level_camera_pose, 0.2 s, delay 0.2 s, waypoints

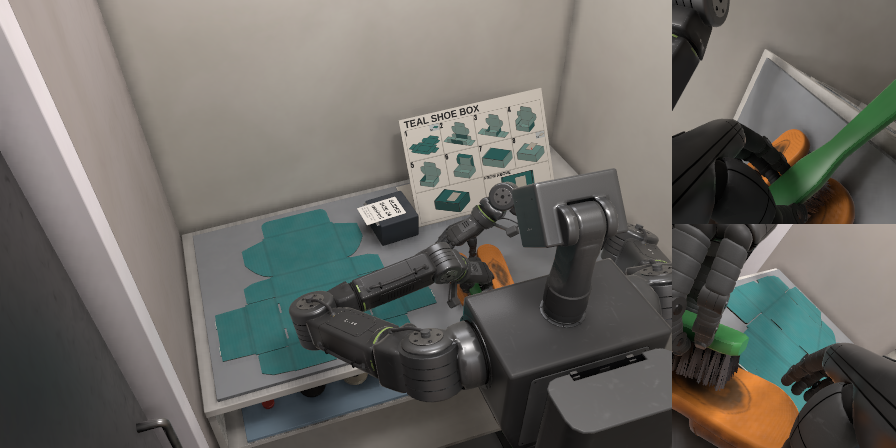R 201 1132 1099, -15 99 -4, -95 -16 -26, 73, tips 12 -4 105, 17 82 105, 3 82 106, -11 82 102, -23 82 88. L 226 1126 993, -5 94 34, -97 3 -22, 23, tips 12 -26 104, 17 -61 105, 4 -61 104, -10 -60 102, -23 -58 92. Base. Camera 1203, -6 67 74, 100 9 0
R550783525485599496405484474073t500500500i500500500m500500500r500500500l500500500 L557781498495594534403503478023t500500500i500500500m500500500r500500500l500500500 B500500500

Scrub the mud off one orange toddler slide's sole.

R550784525485599495404484475070t501502500i500497500m500498500r500498500l500495501 L556782498495594534403503477009t502470486i500521493m500507498r501505498l500499500
